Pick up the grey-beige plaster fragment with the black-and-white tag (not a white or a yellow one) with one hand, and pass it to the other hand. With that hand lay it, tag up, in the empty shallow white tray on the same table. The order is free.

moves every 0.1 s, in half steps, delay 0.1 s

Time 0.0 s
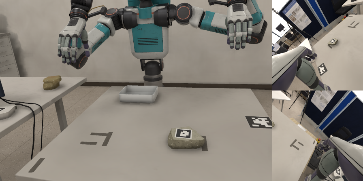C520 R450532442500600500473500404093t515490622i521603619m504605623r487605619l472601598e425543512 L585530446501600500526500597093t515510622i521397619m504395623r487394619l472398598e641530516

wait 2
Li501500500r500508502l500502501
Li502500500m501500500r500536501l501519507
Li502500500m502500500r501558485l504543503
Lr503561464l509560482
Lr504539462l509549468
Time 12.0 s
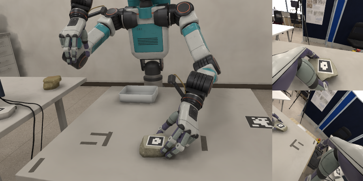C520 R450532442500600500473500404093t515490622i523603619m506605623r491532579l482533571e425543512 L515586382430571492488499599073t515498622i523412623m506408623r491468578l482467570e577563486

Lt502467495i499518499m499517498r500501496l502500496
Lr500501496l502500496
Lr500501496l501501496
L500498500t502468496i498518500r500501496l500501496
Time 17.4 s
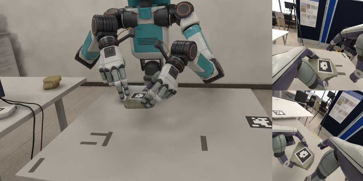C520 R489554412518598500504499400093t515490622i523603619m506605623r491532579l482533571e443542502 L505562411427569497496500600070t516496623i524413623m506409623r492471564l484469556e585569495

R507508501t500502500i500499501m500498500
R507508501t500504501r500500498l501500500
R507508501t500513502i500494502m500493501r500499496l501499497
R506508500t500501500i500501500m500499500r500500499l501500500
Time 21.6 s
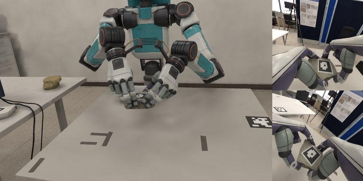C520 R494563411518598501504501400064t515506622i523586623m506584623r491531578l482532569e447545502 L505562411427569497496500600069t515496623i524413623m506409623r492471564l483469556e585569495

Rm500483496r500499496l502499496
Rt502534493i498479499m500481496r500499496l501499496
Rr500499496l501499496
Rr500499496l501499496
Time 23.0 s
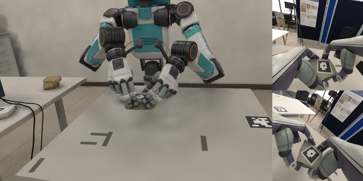C520 R494563411518598502504501400061t515509623i523586623m506583623r492528565l483531557e447545502 L505562411427569497496500600075t515499622i523411623m506407623r492471564l483470556e585569495

Lt500509499i500489497m500490500r499499505
Lt500507500i500491498l499499510
Lr500499503
Lr500499503
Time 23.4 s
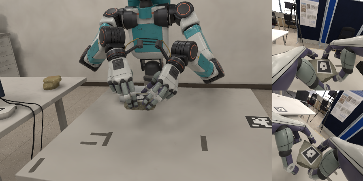C520 R494563411518598502504501400061t515509623i523586623m506584623r492528565l483531557e447545502 L505562411427569497496500600093t515508622i524399620m506396623r492470571l482470563e585569495

Lr500499503l501498505
Lr500499503l501499502
L503496500l501499502
L506492500r500500502l500499502
L514486500
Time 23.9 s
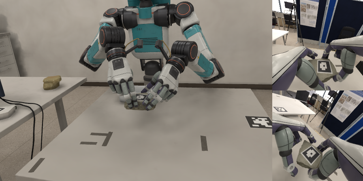C520 R494563411518598502504501400061t515509623i523586623m506584623r492528565l483531557e447545502 L505562411427569497496500600093t515510622i524396619m506395623r492468576l482468569e585569495

L521480501
L528476503
L534474500
L541472499500500497500
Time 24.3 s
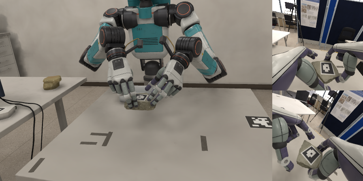C520 R494563411518598502504501400061t515509623i523586623m506584623r492528565l483531557e447545502 L510558411427569497496500600093t515510622i524396619m506395623r492469578l481468571e588568494

L547474502
L551474500500502494500
L555476496500504492500
L557478495500506489500
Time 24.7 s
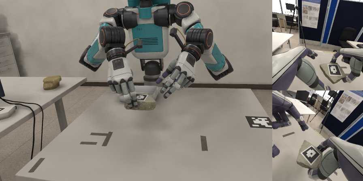C520 R495563411518598502504501400061t515509623i523586623m506584623r492528565l483531557e447545502 L520553411429571497496500600093t515510622i524396619m506395623r492469578l481468571e595564494

L558480496500506489500
L557482497500506486500
L554486497500506486500
L547488499500506489500
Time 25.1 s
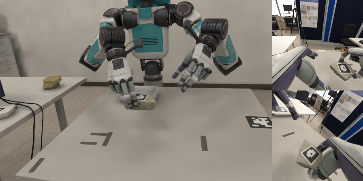C520 R495563411518598502504501400061t515509623i523586623m506584623r492528565l483531557e447545502 L533549410436577500501500600093t515510622i524396619m506395623r492469578l481468571e603558493

L540488500500506489500
L528492500500504492500
L517496500500502494500
L510498501
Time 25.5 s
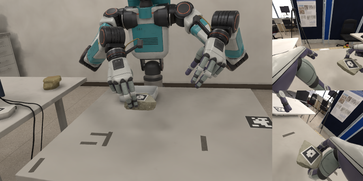C520 R495563411518598502504501400061t515509623i523586623m506584623r492528565l483531557e447545502 L542547409442582502505500600093t515510622i524396619m506395623r492469578l481468571e608554492

L504498501
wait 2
R500498500
R500500500 L499492501
Re501492507 L499484501e501486501
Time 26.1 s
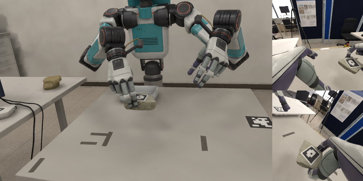C520 R494563411518598502504501400061t515509623i523586623m506584623r492528565l483531557e447545502 L543547409444583503505500600093t515510622i524396619m506395623r492469578l481468571e609553492

Re501484510 L500478503e501476504
Re504480513 L501472504e500472506
R499502501e506480514 L500472503e499470504
Re506476514 L500466500e497464503
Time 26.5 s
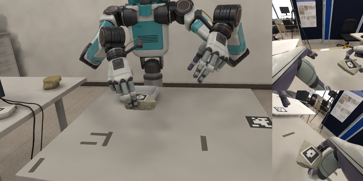C520 R495563411518598501504501400061t515509623i523586623m506584623r492528565l483531557e448543504 L543543410444583503505500600093t515510622i524396619m506395623r492469578l481468571e609549493

Re506474514 L500462500e496460504
Re508472514 L500460500e496458504
Re508470514 L501460501e497458506
Re508468514 L500460503e497458506
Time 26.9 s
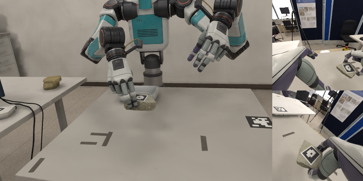C520 R494563411518598502504501400061t515509623i523586623m506584623r492528565l483531557e450536507 L543534409444583503505500600093t515510622i524396619m506395623r492469578l481468571e608540493

Re508468514 L499460501e497458506
R500498503e508470511 L500462500e496460504
Re507472510 L500468500e496466504
Re508474509 L499472501e497470503
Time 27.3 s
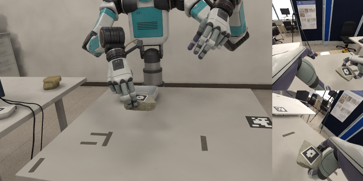C520 R494563411518598502504501400061t515509623i523586623m506584623r492528565l483531557e452529509 L543525409444583503505500600093t515510622i524396619m506395623r492469578l481468571e607530494

R500496500e507478507 L499476501e497474503
R500494500e504484504 L501480501e499480501
Re503490503 L501486501e499488501
L500492500
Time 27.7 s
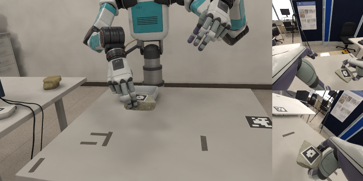C520 R494563411518598501504501400061t515509623i523586623m506584623r492528565l483531557e454524511 L543520410444583503505500600093t515510622i524396619m506395623r492469578l481468571e607525495

hold
hold
hold
R500494508500498500500
